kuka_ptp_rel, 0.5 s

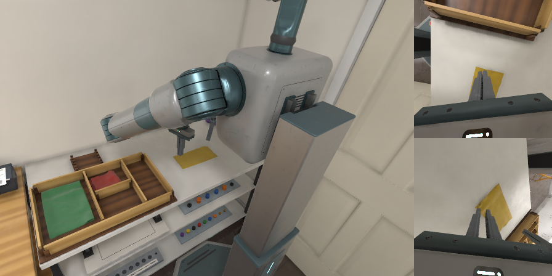R joints 64 37 -105 61 124 -63 -35, 563 -256 47, -32 47 -82, -57 60 57, 15. L joints 53 17 -87 100 54 -88 12, 480 6 90, 0 0 -100, 94 33 0, 2. Torso joints 929. Base. Camera -319 550 855, 62 -56 -56, -60 -79 12

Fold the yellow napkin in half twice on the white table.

R: PTP_REL {A1 10.32, A2 0.00, A3 -14.76, A4 20.60, A5 -22.95, A6 14.63, A7 29.09}
R: GRIP(6.4)
L: PTP_REL {A1 0.71, A2 0.02, A3 -0.83, A4 0.03, A5 0.55, A6 0.55, A7 0.47}
L: GRIP(6.0)
SET_torso({t1 -0.9})
